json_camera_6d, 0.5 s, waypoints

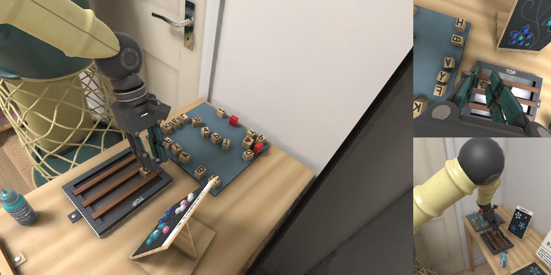R -128 44 586, 15 84 52, -69 47 -55, 27. Camera 536, 10 -69 -71
{"arm": {"position": [-0.128, 0.044, 0.586], "rotation": [0.706, 0.279, -0.651, -0.692, 0.466, -0.551], "gripper": 0.027}}

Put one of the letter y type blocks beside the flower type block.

{"arm": {"position": [-0.080, 0.011, 0.634], "rotation": [0.640, 0.320, -0.699, -0.758, 0.410, -0.507], "gripper": 0.027}}
